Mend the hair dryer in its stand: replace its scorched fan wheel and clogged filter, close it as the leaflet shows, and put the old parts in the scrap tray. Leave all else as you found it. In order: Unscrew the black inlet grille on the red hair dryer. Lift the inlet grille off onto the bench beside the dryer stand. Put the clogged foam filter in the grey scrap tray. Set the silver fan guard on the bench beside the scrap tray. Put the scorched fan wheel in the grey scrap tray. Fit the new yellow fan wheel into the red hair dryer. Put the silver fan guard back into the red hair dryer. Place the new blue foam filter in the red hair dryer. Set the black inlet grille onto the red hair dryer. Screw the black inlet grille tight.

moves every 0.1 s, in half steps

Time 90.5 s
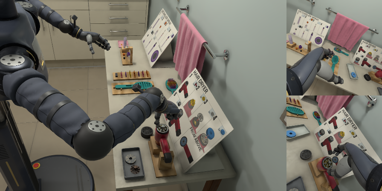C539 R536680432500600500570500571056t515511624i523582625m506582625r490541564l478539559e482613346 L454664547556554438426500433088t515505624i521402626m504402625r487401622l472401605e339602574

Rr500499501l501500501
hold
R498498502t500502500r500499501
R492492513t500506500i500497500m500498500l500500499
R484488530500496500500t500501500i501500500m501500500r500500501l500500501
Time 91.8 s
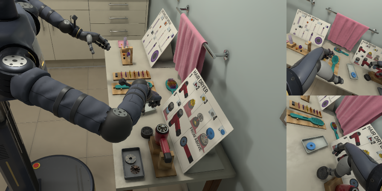C539 R519694465500600500553500585053t515513624i524581625m506581625r490540566l479539559e493622369 L454664547556555438426500433088t515505624i521402626m504402625r487401622l472401605e339602574

R459554582500484500500
R459554578500484500500
R465550571502484500500
R468546563502486498500e499528563
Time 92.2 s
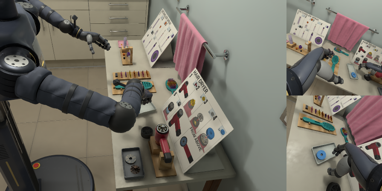C539 R511705481499600499543501590053t515513624i524581625m506581625r490540566l479539559e495631385 L454664547557554438426500433088t515505624i521402626m504402625r487401622l472401605e339602574

R472538552500490498500
R478528541
R488516520500498500500
hold
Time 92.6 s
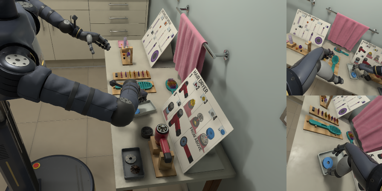C539 R505712492500600499537501593053t515513624i524581625m506581625r490540566l479539559e494635394 L454664547556554438426500433088t515505624i521402626m504402625r487401622l472401605e339602574

hold
hold
R502518500
R502534500
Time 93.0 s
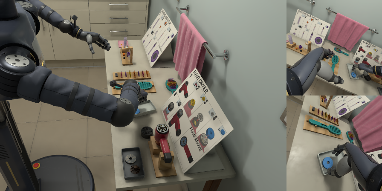C539 R506713491500600500537500593053t515513624i524581625m506581625r490540566l479539559e493636394 L454664547556554438426500433088t515505624i521402626m504402625r487401622l472401605e339602574

R500538500
R502532498
R500524498
R500516500
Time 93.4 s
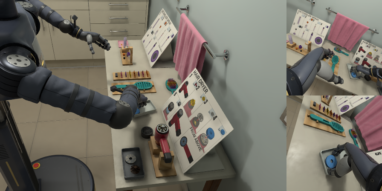C539 R506720491500600499537501593053t515513624i524581625m506581625r490540566l479539559e492640396 L454664547556554438426500433088t515505624i521402626m504402625r487401622l472401605e339602574

R500508500
hold
hold
R500500500502502500500t500505500i500495500m500495500
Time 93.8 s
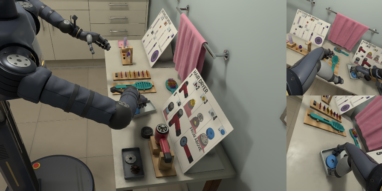C539 R506722491500600500537500593053t515513624i524581625m506581625r490540566l479539559e492640396 L454664547556554438426500433088t515505624i521402626m504402625r487401622l472401605e339602574

R500500500502504500500
R500500500500504500500i500495500m500495500
R500500498500504500500t500504500i500495500m500495500
R500500500500506500500t500499500i500499500m501500500
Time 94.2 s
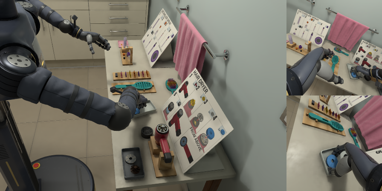C539 R506722491500600500540500591044t515516624i524575626m506575625r490540566l479539559e491641395 L454664547556554438426500433088t515505624i521402626m504402625r487401622l472401605e339602574

Rt500505500i500499500m500499500r500500499
R500500500500504500500t501511499i500497499m500497499r500500497l500500498
R500500498500506500500t501514498i499494499m500495498l501500497
Rm500494498r500500497
